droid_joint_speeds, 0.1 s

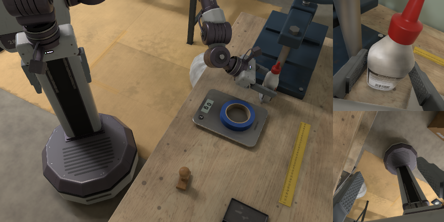R joints 137 -9 -100 76 -84 49 174, 438 86 323, 0 0 -100, 0 -100 0, 104. L joints 89 96 -119 104 -16 -63 -50, 410 730 68, 41 81 -42, 89 -45 0, 77. Torso joints 744. Camera 966 178 854, -57 17 -80, 29 96 0

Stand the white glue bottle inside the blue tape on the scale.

[0.00, 0.00, 0.00, 0.00, 0.00, 0.00, 0.00, 0.00, -0.01, -0.01, -0.01, -0.01, 0.01, -0.01, 0.00, 0.45, 0.000]
